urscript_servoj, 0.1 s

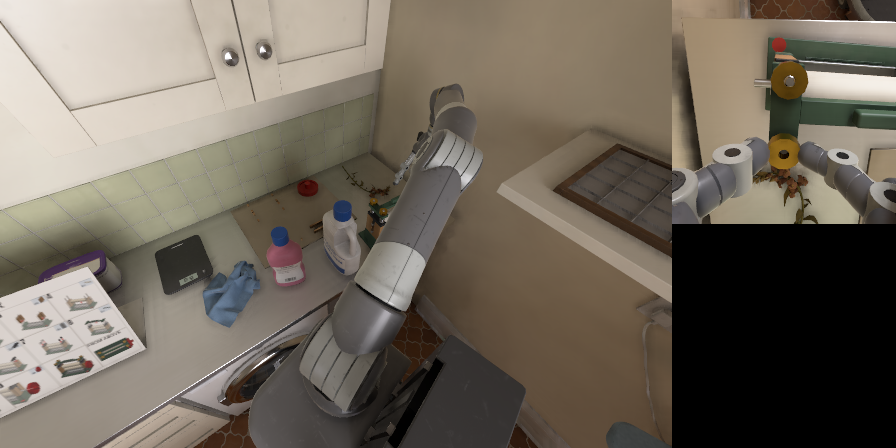R joints 85 58 27 49 -49 93 -166, 264 -696 229, 2 3 -100, 29 96 3, 21, tips 0 -24 175, 30 101 174, 0 21 177, -30 95 177. Torso joints 905. Base. Head -49 49. Camera -10 98 861, 43 -49 -76, -75 -66 0
servoj([1.4863, 1.0047, 0.4643, 0.8635, -0.8592, 1.6280, -2.8997])
rq_move(220)
set_thumb([0.000, -0.024, 0.175])
set_index([0.030, 0.101, 0.174])
set_middle([0.000, 0.021, 0.177])
set_ring([-0.030, 0.095, 0.177])
set_torso([0.905])
set_base([0.000, 0.000, 0.0000])
set_head([-0.8493, 0.8605])

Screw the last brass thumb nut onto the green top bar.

servoj([1.4890, 1.0058, 0.4650, 0.8671, -0.8569, 1.6220, -2.8982])
rq_move(245)
set_thumb([0.000, -0.015, 0.172])
set_index([0.030, 0.100, 0.174])
set_middle([0.000, 0.008, 0.173])
set_ring([-0.030, 0.094, 0.177])
set_base([0.000, 0.000, 0.0001])
set_head([-0.8468, 0.8608])
